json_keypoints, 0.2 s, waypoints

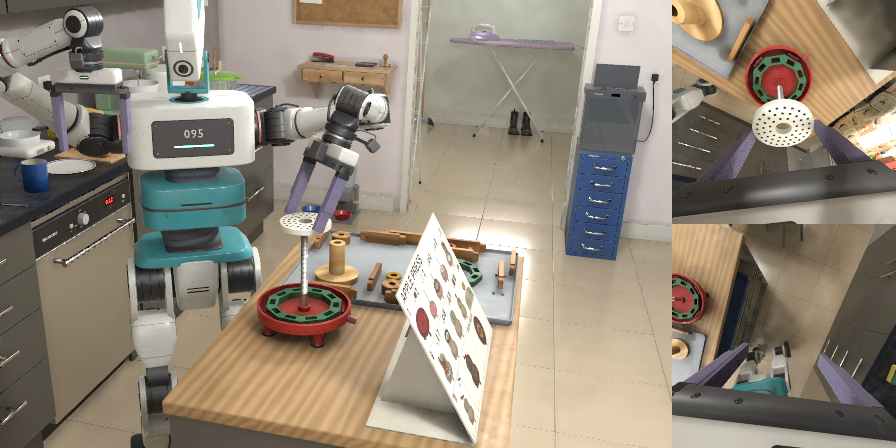R 360 -230 1260, 0 0 -100, -34 -94 0, 128. L 577 184 1141, 12 -42 -90, 96 28 0, 109. Base. Camera 1996 -167 1679, -90 27 -35, 28 96 2
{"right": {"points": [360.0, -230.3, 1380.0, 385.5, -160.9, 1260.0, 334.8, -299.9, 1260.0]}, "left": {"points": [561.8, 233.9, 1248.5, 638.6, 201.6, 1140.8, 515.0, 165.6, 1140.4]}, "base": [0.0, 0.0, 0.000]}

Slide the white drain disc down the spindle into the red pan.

{"right": {"points": [359.9, -230.2, 1380.0, 385.4, -160.8, 1260.0, 334.6, -299.9, 1260.1]}, "left": {"points": [560.9, 233.1, 1236.0, 632.9, 199.5, 1128.3, 519.0, 166.2, 1127.9]}}
